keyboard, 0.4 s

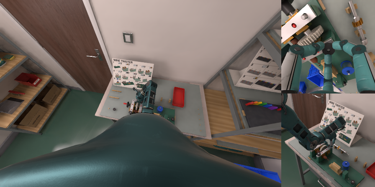R 10 785 365, 0 100 0, 96 0 28, 22, tips 0 -18 152, 17 10 152, -18 10 151. Base. Camera 912, 0 87 50, 100 0 0

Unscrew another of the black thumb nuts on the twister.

> z7 thumb 0 -23 10 index 27 16 14 middle -26 15 15
